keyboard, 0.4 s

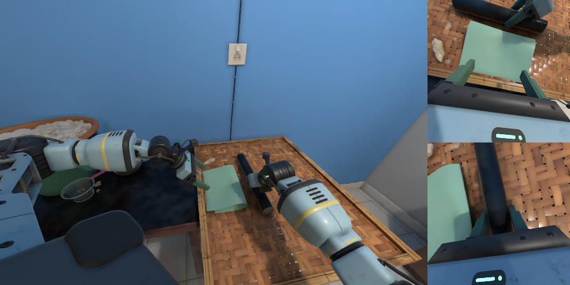R 177 497 423, -10 84 53, 99 2 16, 44. L -38 429 401, 66 74 12, 17 0 -99, 100. Camera 537, 0 55 83, 100 0 0

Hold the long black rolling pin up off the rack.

R> a29 r1 s5 x10
